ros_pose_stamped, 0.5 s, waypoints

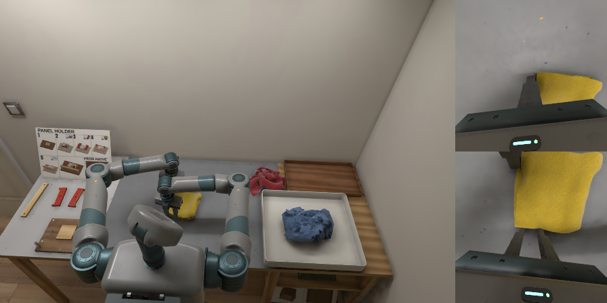R 494 83 14, 0 1 -100, -21 -98 0, 36. L 650 107 14, 0 8 -100, 4 -100 -8, 0. Base. Camera -354 -232 1349, 71 2 -70, 5 -100 2
right_pose: {position: {x: 0.4936, y: 0.0825, z: 0.0136}, orientation: {x: -0.995, y: 0.104, z: 0.001, w: 0.003}}
right_gripper: {position: 0.0360}
left_pose: {position: {x: 0.6503, y: 0.1069, z: 0.0144}, orientation: {x: -0.999, y: -0.020, z: -0.002, w: 0.041}}
left_gripper: {position: 0.0000}
base: {forward: 0.0000, left: 0.0000, turn_left: 0.000}

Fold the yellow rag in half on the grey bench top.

right_pose: {position: {x: 0.4938, y: 0.0823, z: 0.0098}, orientation: {x: -0.995, y: 0.103, z: 0.002, w: 0.001}}
right_gripper: {position: 0.0361}
left_pose: {position: {x: 0.6532, y: 0.1003, z: 0.0113}, orientation: {x: -0.999, y: -0.020, z: -0.001, w: 0.042}}
base: {forward: -0.0001, left: 0.0001, turn_left: 0.000}
